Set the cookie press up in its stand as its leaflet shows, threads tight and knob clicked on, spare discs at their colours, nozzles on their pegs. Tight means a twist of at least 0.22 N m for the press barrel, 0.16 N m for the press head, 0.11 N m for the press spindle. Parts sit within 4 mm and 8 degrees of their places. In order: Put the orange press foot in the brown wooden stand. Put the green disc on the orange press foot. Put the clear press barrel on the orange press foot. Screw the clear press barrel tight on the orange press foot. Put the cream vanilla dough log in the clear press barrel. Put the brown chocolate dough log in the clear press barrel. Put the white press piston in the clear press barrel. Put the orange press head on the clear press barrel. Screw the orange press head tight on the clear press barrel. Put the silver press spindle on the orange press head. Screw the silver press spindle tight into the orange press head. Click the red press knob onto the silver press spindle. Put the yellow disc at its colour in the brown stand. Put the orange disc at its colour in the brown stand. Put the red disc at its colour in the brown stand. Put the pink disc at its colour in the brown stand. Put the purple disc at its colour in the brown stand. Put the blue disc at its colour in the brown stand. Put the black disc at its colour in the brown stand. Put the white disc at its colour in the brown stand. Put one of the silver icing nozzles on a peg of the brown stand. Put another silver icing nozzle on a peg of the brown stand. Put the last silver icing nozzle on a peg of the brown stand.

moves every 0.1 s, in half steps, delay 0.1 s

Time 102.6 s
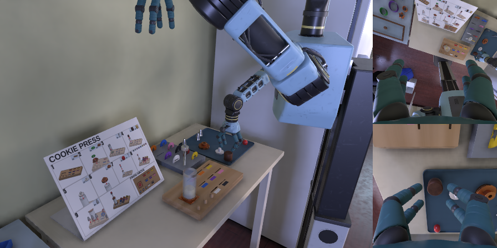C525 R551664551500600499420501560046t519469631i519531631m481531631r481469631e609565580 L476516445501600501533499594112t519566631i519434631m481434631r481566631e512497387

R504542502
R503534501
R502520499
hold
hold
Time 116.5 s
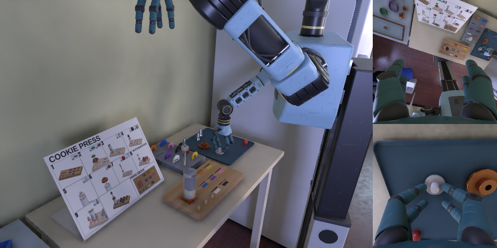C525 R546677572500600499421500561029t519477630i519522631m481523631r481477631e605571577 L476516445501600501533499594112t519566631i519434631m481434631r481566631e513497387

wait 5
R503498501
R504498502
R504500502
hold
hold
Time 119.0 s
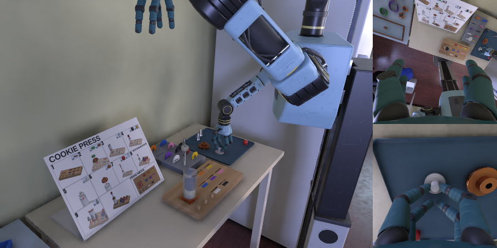C525 R546677573500600499421500561012t519487631i519514631m481509629r481492629e605571577 L476516445501600501533499594112t519566631i519434631m481434631r481566631e513497387

Rt500509497i500486494m500493497r500507497
hold
Ri500485494
hold
hold
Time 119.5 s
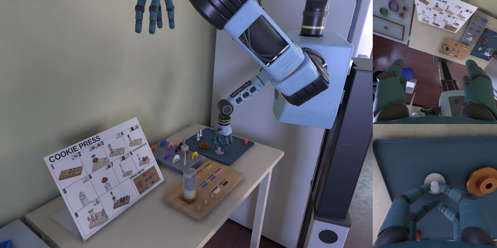C525 R546677573500600499421500561011t519487630i519514631m481506628r481494628e605571577 L476516445501600501533499594112t519566631i519434631m481434631r481566631e513497387

R499478494
R496456486
R490436469
R481428448e499472513
R471426424
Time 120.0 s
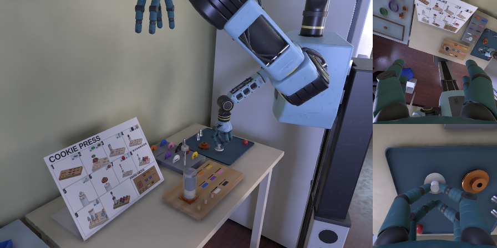C525 R545669570500600500421500561011t519487631i519514631m481506628r481494628e606568579 L476516446501600501533499594112t519566631i519434631m481434631r481566631e513497387

R462426406
R457430394
R454436389
R454442385
R453446380
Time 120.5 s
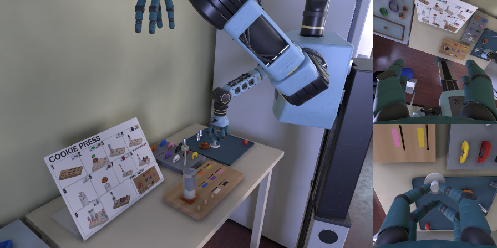C525 R536654549500600500421500561011t519487631i519514631m481506628r481494628e602568579 L476516445501600501533499594112t519566631i519434631m481434631r481566631e513497387

R453450380
R454454382
R456460384
R454464385e415540447
R452464382e408534440
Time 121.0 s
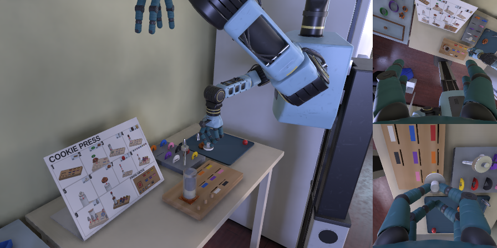C525 R526644523500600500421500561011t519487631i519514631m481506628r481494628e588578572 L476516445501600501533499594112t519566631i519434631m481434631r481566631e513497387

R449462381
R450460378
R453462376
R456470377
R459480382
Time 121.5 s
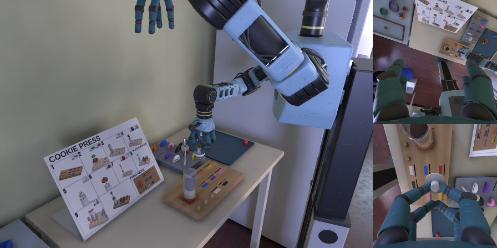C525 R515636496501600500421501561011t519487631i519514631m481506628r481494628e568585556 L476516445501600501533499594112t519566631i519434631m481434631r481566631e513497387

R464490393
R469500409
R476512432
R485520453
R491518475
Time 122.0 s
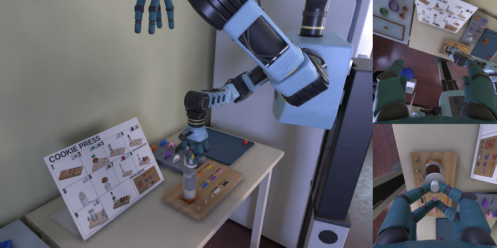C525 R507636475501600500421501561011t519487631i519514631m481506628r481494628e555587536 L476516445501600501533499594112t519566631i519434631m481434631r481566631e513497387

R497510488
R501504497
hold
hold
hold
hold
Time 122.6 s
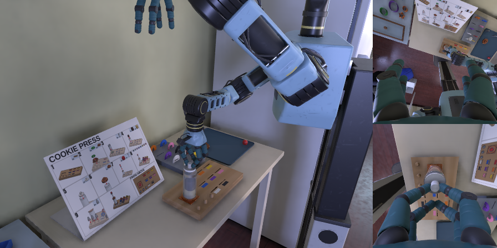C525 R506638473500600500421500561011t519487631i519514631m481506628r481494628e554587533 L476516445501600501533499594112t519566631i519434631m481434631r481566631e513497387

hold
R502498503
R503500505
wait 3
R503498501
hold
hold
R504506502
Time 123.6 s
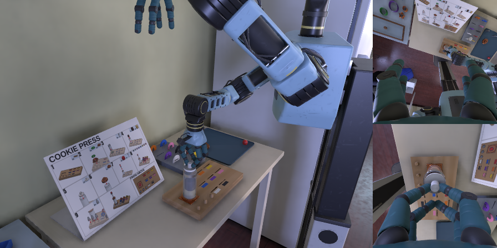C525 R506638473500600500421500561011t519487631i519514631m481506628r481494628e554587533 L476516445501600501533499594112t519566631i519434631m481434631r481566631e513497387

R505512504e498496504
hold
R504504500
hold
hold
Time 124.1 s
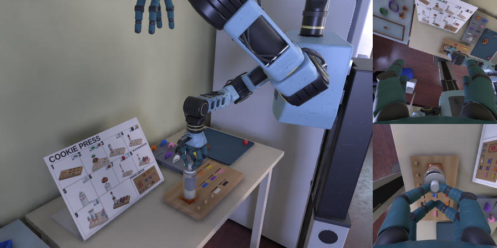C525 R506639473500600500421500561011t519487631i519514631m481506628r481494628e554587534 L476516445501600501533499594112t519566631i519434631m481434631r481566631e513497387

hold
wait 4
R504506502
R504512502
R504516502
R503514501
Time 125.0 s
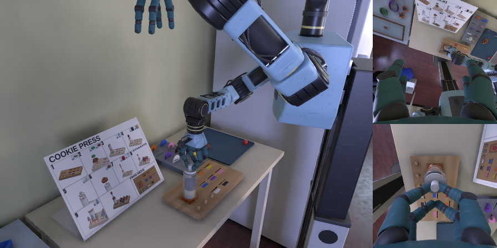C525 R507640473500600500421500561011t519487631i519514631m481506628r481494628e555587534 L476516445501600501533499594112t519566631i519434631m481434631r481566631e513497387

hold
R504504502
hold
hold
hold
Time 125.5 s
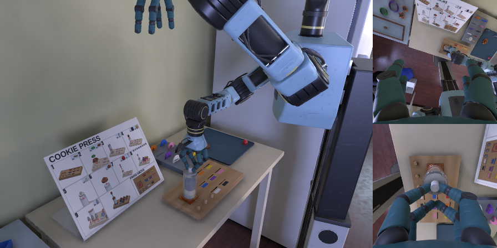C525 R507642473500600500421500561011t519487631i519514631m481506628r481494628e555588534 L476516445501600501533499594112t519566631i519434631m481434631r481566631e513497387

Rt500507498i500489496m500495498r500505498
Rt500502499i500496498m500498499r500502499
Rt500499500i500501500m500501500r500499500
Rt500497500i500503500m500503500r500497500
Rt500495500i500505500m500505500r500495500
Rt500492500i500508500m500511502r500489502
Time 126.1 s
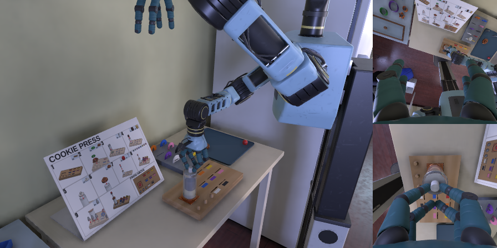C525 R507643473500600500421500561014t519485631i519516631m481508628r481493628e555588534 L476516445501600501533499594112t519566631i519434631m481434631r481566631e513497387

Rt500494500i500506500m500511502r500488502
Ri500503500m500510502r500490502
hold
Rr500496501
Rm500502501
